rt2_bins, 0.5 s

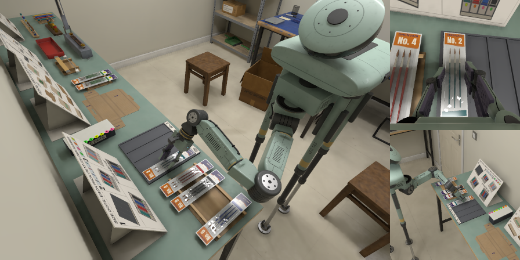R 715 -210 38, 55 -9 -83, 4 -99 14, 43. Base. Camera 1041 337 851, -47 -54 -70, -79 61 6

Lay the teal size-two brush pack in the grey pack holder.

0 128 128 123 128 128 128 135 128 128 128
